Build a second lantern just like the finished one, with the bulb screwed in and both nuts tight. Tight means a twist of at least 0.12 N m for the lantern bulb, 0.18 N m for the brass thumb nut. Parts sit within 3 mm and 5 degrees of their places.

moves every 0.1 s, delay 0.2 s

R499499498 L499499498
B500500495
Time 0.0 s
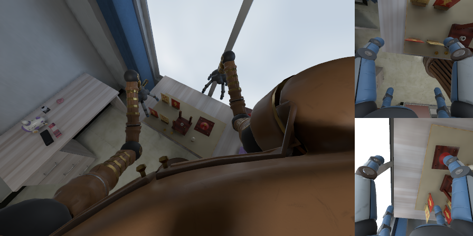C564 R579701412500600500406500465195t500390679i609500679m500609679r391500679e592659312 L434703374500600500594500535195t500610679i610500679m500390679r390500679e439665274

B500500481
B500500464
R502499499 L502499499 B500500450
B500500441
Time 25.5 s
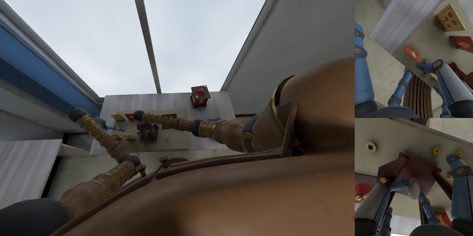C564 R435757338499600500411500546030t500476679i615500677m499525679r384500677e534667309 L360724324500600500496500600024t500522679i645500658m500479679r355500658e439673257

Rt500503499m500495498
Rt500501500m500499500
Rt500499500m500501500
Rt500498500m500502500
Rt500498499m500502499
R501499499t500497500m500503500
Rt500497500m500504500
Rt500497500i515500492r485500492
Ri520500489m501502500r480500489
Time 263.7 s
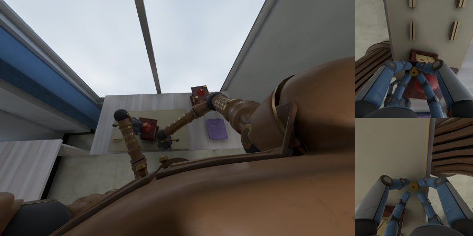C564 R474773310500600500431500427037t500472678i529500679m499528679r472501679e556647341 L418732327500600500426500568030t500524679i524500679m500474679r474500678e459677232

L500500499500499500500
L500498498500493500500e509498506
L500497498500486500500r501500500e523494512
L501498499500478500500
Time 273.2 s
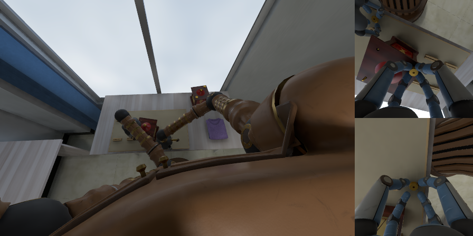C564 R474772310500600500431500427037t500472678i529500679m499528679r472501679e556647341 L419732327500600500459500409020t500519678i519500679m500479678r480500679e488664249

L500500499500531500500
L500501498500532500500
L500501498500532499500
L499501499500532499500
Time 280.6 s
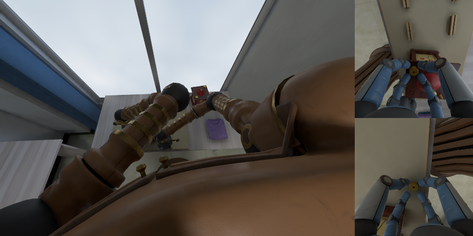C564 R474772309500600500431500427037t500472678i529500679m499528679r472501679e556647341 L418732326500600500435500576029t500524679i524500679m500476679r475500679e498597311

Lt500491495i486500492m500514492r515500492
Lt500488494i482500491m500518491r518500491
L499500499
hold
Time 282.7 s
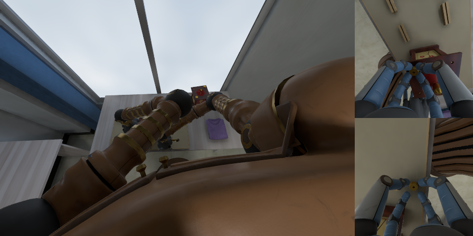C564 R474772309500600500431500427037t500472678i529500679m499528679r472501679e556647341 L418732327500600500462500592020t500520677i520500678m501480678r480500678e501602307

L500500499501531500500
L500500499500532500500
L500501499500532500500
L500501499501532499500
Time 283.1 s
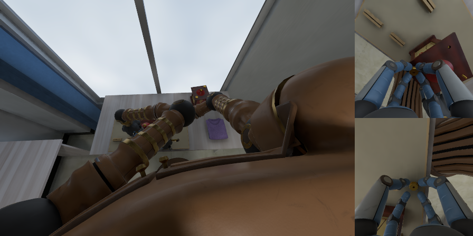C564 R474772309500600500431500427037t500472678i529500679m499528679r472501679e556647341 L418732327500600500512500599020t500520677i520500678m500480678r480500678e506613299

L500501499501532499500
L500501499500532500500
L500500499500532500500
L501501499501532500500
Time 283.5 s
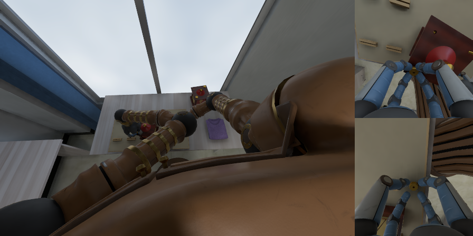C564 R474772309500600500431500427037t500472678i529500679m499528679r472501679e556647341 L418732327500600500553500585020t500520677i519500678m500480678r480500678e507620293

L501501499501532500500
L501501498500532499500
L500500498500532499500
L500501498501532499500
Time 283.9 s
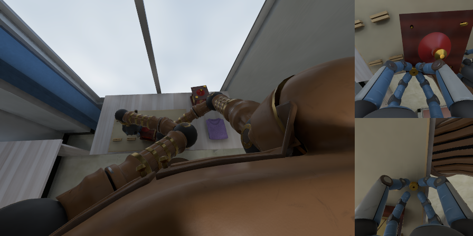C564 R474772309500600500431500427037t500472678i529500679m499528679r472501679e556647341 L418732327499600500589500545020t500520677i520500678m500480678r480500678e508631282

L501501498501532500500
L501501498500532500500
L500501498500531499500
L500500498500531499500
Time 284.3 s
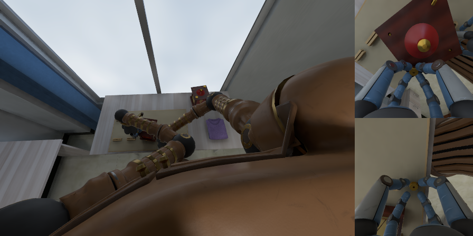C564 R474772309500600500431500427037t500472678i529500679m499528679r472501679e556647341 L418732327500600501600500503020t500519677i519499678m500480678r480500678e506639275

L500501498500532500500
L501501498500532500500t500492496i484500491m499517491r517499491
L500501498500532499500
L500501498500532499500
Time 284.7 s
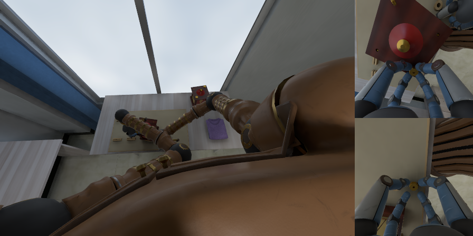C564 R474772309500600500431500427037t500472678i529500679m499528679r472501679e556647341 L419732327499600500587501450020t500519677i519499678m500480678r480500678e501650263

L500500498500532499500
L500501498501532499500
L500501498501532499500
L500501497500532500500
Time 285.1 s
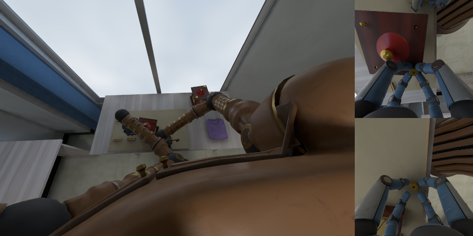C564 R474772309500600500431500427037t500472678i529500679m499528679r472501679e556647341 L419732327500600500558500418020t500519677i519500678m500480678r480499678e496657256

L500501498500532500500
L500500498500532499500
L500500498500532499500
L500501498500531500500
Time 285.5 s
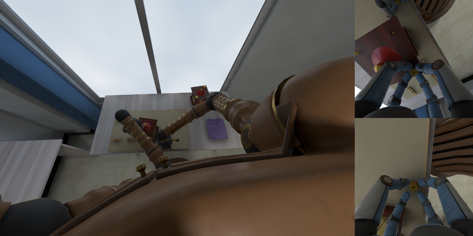C564 R474772310500600500431500427037t500472678i529500679m499528679r472501679e556647341 L419732327500600501506501400020t500519677i519500677m500480678r480499678e484667245

L500501498500531500500i484498492m498517491r517501491
L499501498500532499500
L499500498500532499500
L499501498500532499500
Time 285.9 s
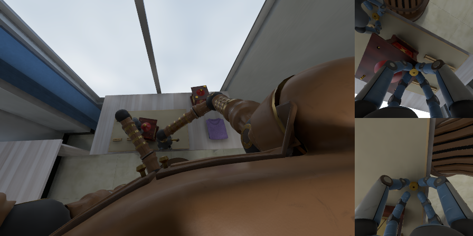C564 R474772310500600500431500427037t500472678i529500679m499528679r472501679e556647342 L419732327499600500464500407020t500519677i519500677m500480678r480500678e476671239

L499501498500532500500
L499500498500532500500
L499501498500532499500
L499501498500531499500
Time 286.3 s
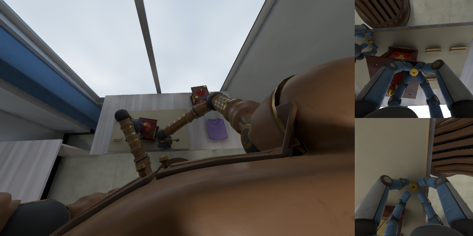C564 R474772310500600500431500427037t500472678i529500679m499528679r472501679e556647342 L419732327500600500424500435020t500520678i519500678m500480678r480500678e464676233

L499500498500531500500
L499500498500531500500
L499501499501531500500
L499501499501531500500
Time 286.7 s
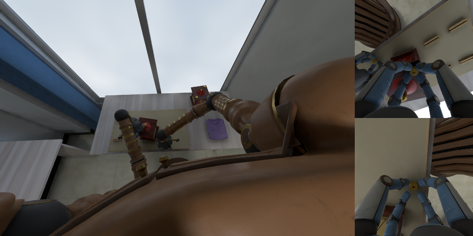C564 R474772310500600500431500427037t500472678i529500679m499528679r472501679e556647342 L419732327500600500401500485020t500520678i519500678m500480678r480500678e459677231

L499500499500531500500
L499500499500531500500
L499500499500529500500
L500501499501526500500
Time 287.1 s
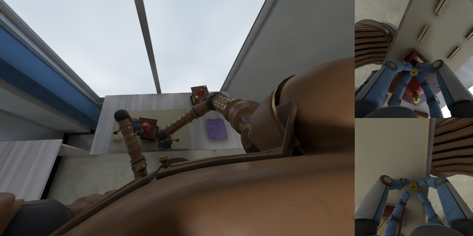C564 R474772310500600500431500427037t500472678i529500679m499528679r472501679e556647342 L418732327501600500405501533020t500520678i519500678m500480678r480500678e458677232

L500501499501523500500
L500500499500521501500
L500500499500514501500
Li484499491m499517491r518499490
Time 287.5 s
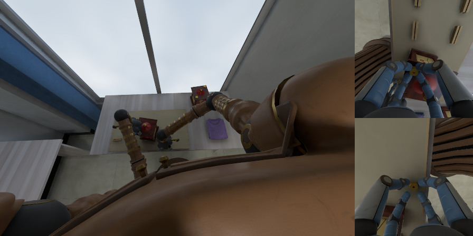C564 R474772310500600500431500427037t500472678i529500679m499528679r472501679e556647342 L418732327501600500422501563020t500520678i519500678m500480678r480500678e458677232

hold
hold
L499500499500500500500t500495497i489499494m499511494r512500494e502499502
Lt500499500i497500499m500503499r503500499e502499502
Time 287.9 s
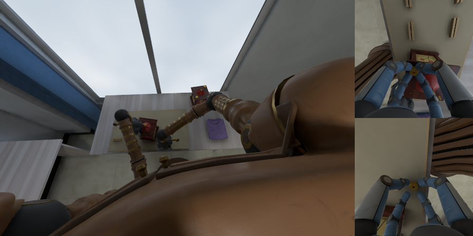C564 R474772310500600500431500427037t500472678i529500679m499528679r472501679e556647342 L418732327500600500431500572020t500520678i519500678m500480678r480500678e458677232

Lt500501500i501500500m500499500r499500500
Lt500502500i501500500m500499500r499500500
Lt500502500i502500500m500498500r498500500
Lt500503500i502500500r498500500
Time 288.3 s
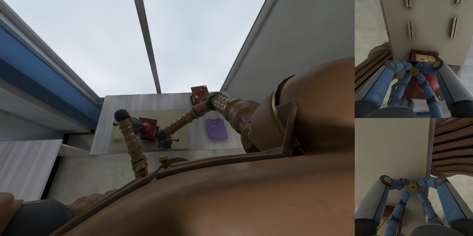C564 R474773310500600500431500427037t500472678i529500679m499528679r472501679e556647342 L418732327500600500431500573025t500522678i521500678m500477678r478499678e460677232

Lt500504500i504500500m500496500r496501500
Lt500503500i504500500r496501500
Li503500500m500496500r496501500
Lm499497500r496500500
L501499498500498500500
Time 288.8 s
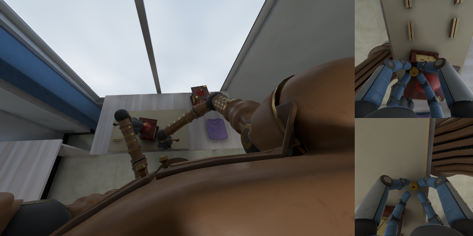C564 R474773310500600500431500427037t500472678i529500679m499528679r472501679e556647342 L418733327500600500431500572031t500525678i524500678m500475678r475500678e460677232

L501498498500492500500m499500500r500499500e513497507
L501497498500484500500i501500500m500501500r501500500e525493513
L500497499500475500500t500501500i502500500m501500500
L500498499500468500500t500502501i502500501m501500501r500500501
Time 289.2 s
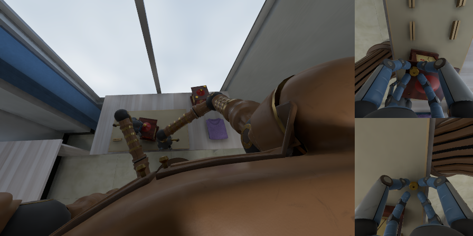C564 R474772310500600500431500427037t500472678i529500679m499528679r472501679e556647342 L418732327501600500422501563033t500525678i525500678m499473678r473500678e466675235

L500499498500464500500i502500501m500499501
L501499498500462501500e534484521
L501499499500460501500t500501500
L500499499500458501500
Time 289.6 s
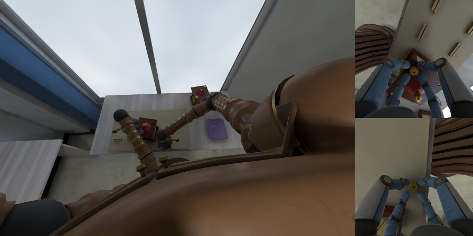C564 R474773310500600500431500427037t500472678i529500679m499528679r472501679e556647341 L418732326501600500401501515035t500527679i527500679m500473679r472500679e479670242

L500500499500456501500
L500500499500456500500e530475530
L501500499499458500500
L501499499499460501500e519479524
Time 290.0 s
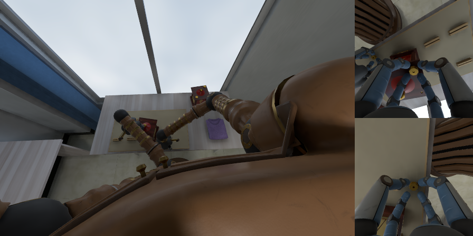C564 R474773310500600500431500427037t500472678i529500679m499528679r472501679e556647341 L418732326501600501409501458036t500528679i527500679m500472679r472500679e489663250

L501499499499457501500
L500499499500453500500
L500500499500450500500
L500500499500449501500
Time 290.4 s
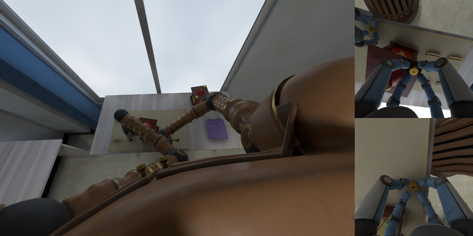C564 R474772310500600500431500427037t500472678i529500679m499528679r472501679e556647341 L419732326501600501464501407036t500528679i527500679m500472679r473500679e502649265

L501499499499449501500
L501499499499449500500
L500499499500448500500
L499499499500448500500e502463535
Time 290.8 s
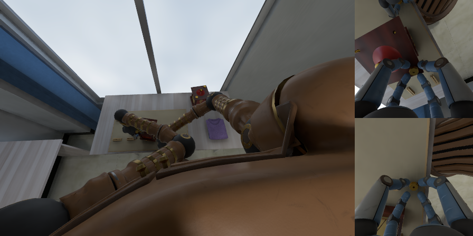C564 R474772309500600500431500427037t500472678i529500679m499528679r472501679e555647341 L419732327501600501531500405036t500528679i527500679m500472679r473500679e507638276

L499499499500448500500
L499499499499448500500
L499499499499448500500
L500499500500449500500e490465530
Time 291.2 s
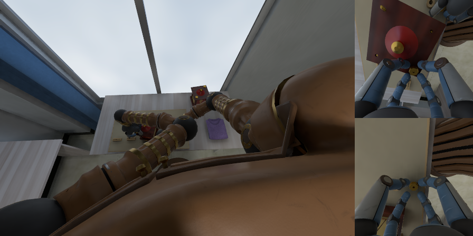C564 R474772309500600500431500427037t500472678i529500679m499528679r472501679e555647341 L418732327501600501590500457036t500528679i527500679m500472679r473500679e508622290

L500499499500450500500
L499499499499450500500
L499499499499451500500
L499499499499452500500
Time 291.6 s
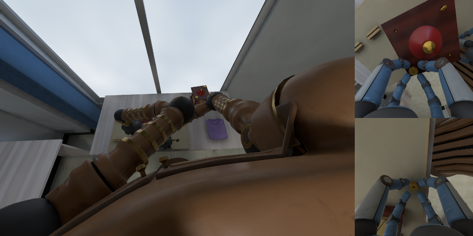C564 R474772309500600500431500427037t500472678i529500679m499528679r472501679e556647341 L418732327500600501594499533036t500528679i527500679m500472679r473500679e504607303

L499499499500453500500e480472522
L500499499500454500500
L499499498500456500500
L499499498499458500500
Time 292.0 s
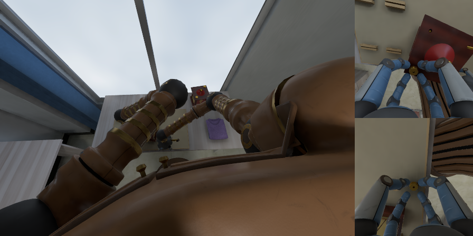C564 R474773309500600500431500427037t500472678i529500679m499528679r472501679e556647341 L418732327500600501539499592036t500528679i527500679m500472679r473500679e494591315

L499499498499459500500e490492507
L499499499500461500500e508512493
L499500498500463500500e516521487
L501500498500466500500e515522486
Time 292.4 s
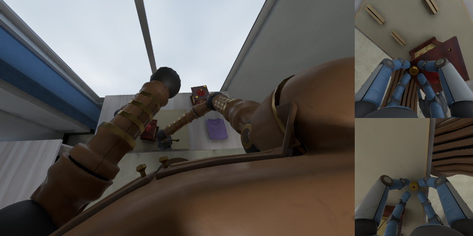C564 R474773309500600500431500427037t500472678i529500679m499528679r472501679e556647341 L418732326500600500484500599036t500528679i527500679m500472679r473500679e490586319

L500500498500472500500e511517489
L499501499500480500500e506514492
L499502499500489500500
Le499505499
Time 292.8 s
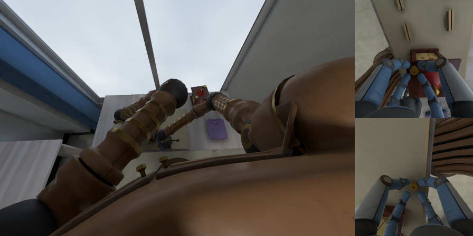C564 R474772309500600500431500427037t500472678i529500679m499528679r472501679e555647341 L418732326500600500441500581036t500528679i527500679m500472679r473500679e496594313

hold
hold
Lt500499500i498500500m500502500r502500500
Lt500493500i493500500m500507500r507500500
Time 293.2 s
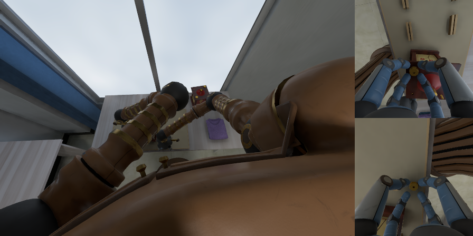C564 R474772309500600500431500427037t500472678i529500679m499528679r472501679e556647341 L418732326500600500436500577036t500528679i527500679m500472679r473500679e498596312

Lt500491500i492500500m500508500r508500500
Lt500497499i495500498m500505498r506500498
Lt500495497i491500495m500509495r510500495
Lm500509495
Lt500495498i492500496m500509496
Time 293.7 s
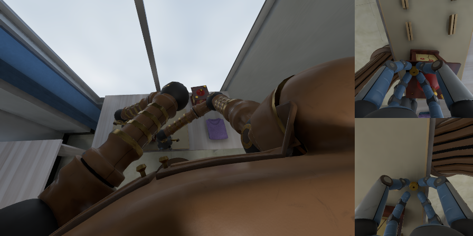C564 R474772309500600500431500427037t500472678i529500679m499528679r472501679e556647341 L418732326500600500436500577024t500522678i521500679m500478679r478500679e498596312

Li492500497r509500496
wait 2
Lt500498499i495500498m500506498r507500497
L499499499501503500500
L499500499501507500500
L500500499500513500500m501507497
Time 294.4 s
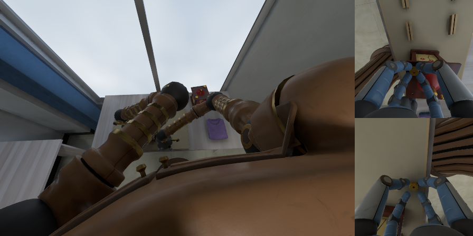C564 R474772309500600500431500427037t500472678i529500679m499528679r472501679e556647341 L418732326500600500436500577022t500520678i520500678m500479678r478500679e498596312

L500500499500518500500t500497499i494500497m501508496r509499496
L500500498500522500500t500496498i493500496
L500500498500524500500i492500496m500508496
L500500499500527500500r509499495
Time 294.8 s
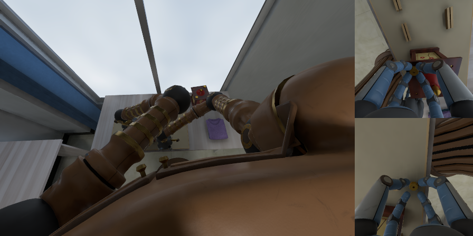C564 R474772309500600500431500427037t500472678i529500679m499528679r472501679e556647341 L418732326500600500452500587022t500521678i520500678m500479679r479500679e500599309

L500500499501529500500
L500500499501531499500
L500499499500533499500
L500500499500536500500
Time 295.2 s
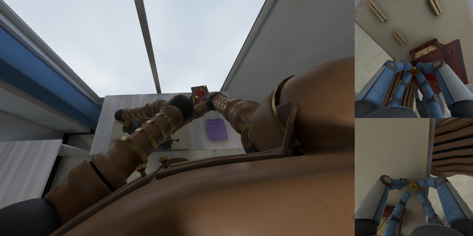C564 R474772309500600500431500427037t500472678i529500679m499528679r472501679e556647341 L418732326500600500496500600022t500521678i520500678m500479678r479500678e504609302

L500500499501538500500
L501499499501539500500
L501500499501540500500
L500500499500542500500
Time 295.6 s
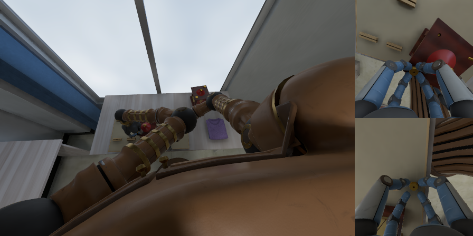C564 R474772309500600500431500427037t500472678i529500679m499528679r472501679e556647341 L418732327500600500550500586022t500520678i520500678m500479678r479500678e508619292

L501500499500543499500m499509496
L501500499500544499500r508501497
L500500499501545499500
L501500499501546499500r508501496
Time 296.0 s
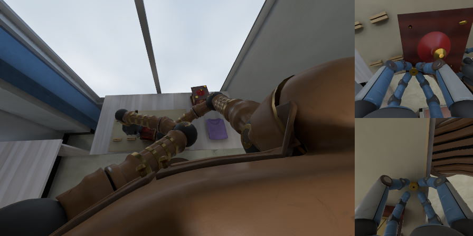C564 R474772309500600500431500427037t500472678i529500679m499528679r472501679e556647341 L418732327499600500589501546022t500520678i520500678m500479679r479499678e508629284

L501500498501547500500m500509495r508499496
L501501498500548500500
L500500498500548499500
L500500498500548499500
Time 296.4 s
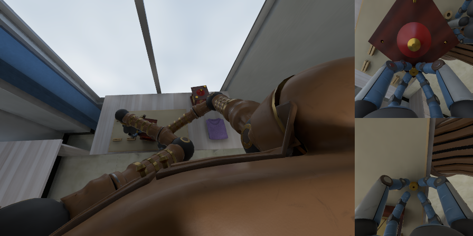C564 R474772309500600500431500427037t500472678i529500679m499528679r472501679e556647341 L419732327499600500595501468022t500520678i520499678m499479679r479500679e504646267

L500500498501548499500m500510495
L500500498501548499500
L499500499500548499500
L499500498500548499500r509498496
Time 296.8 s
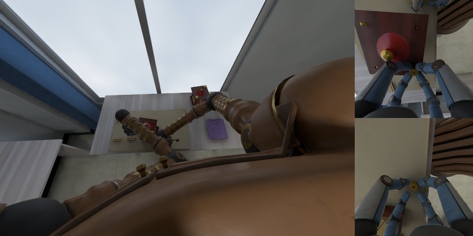C564 R474772309500600500431500427037t500472678i529500679m499528679r472501679e556647341 L419732327500600500556500417022t500520678i520499678m499479678r479500679e497657257

L499500498501548499500
L499499498501547499500
L499499498500546500500
L499499498500544500500e475510488
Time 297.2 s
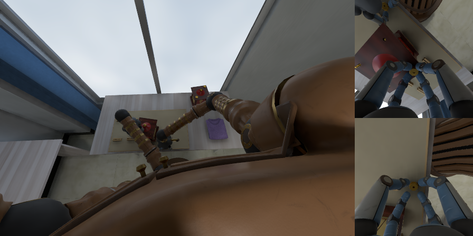C564 R474772310500600500431500427037t500472678i529500679m499528679r472501679e556647341 L419732327500600500485500401022t500520678i520500678m499479678r479500679e482668244

L499499498500543499500e496501501
L499499499500542499500e509496509
L500499499501541500500r508498496e513494511
L500499499501540500500e515492512
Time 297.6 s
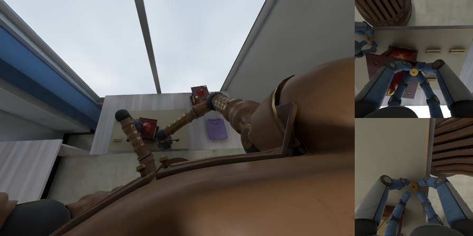C564 R474773310500600500431500427037t500472678i529500679m499528679r472501679e556647342 L419732327500600500420500439022t500520678i520500678m499479678r479500679e474672239

L499499499500539500500r508497496e515491514
L500499499500537500500e514492514
L500499499500535501500e508496508
L500499499500533501500
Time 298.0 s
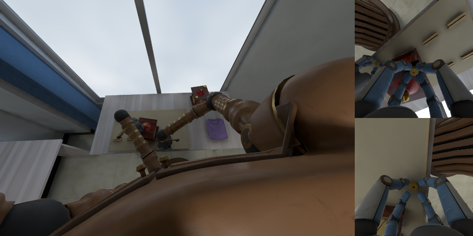C564 R474773310500600500431500427037t500472678i529500679m499528679r472501679e556647342 L418732327501600500400501496022t500520678i520500678m500479678r479500679e481669243

L500499499500532500500e479510488
L499499498500529500500
L499499498501526500500i491500495
L499499499501524500500
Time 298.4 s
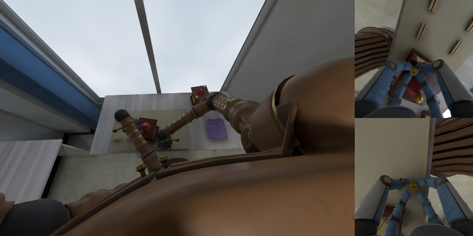C564 R474772310500600500431500428037t500472678i529500679m499528679r472501679e556647341 L418732327500600500408500540022t500520678i520500678m500479678r479500678e477671241

L499499499500521500500t500497499
L499499499500514499500
hold
L500499499500501500500
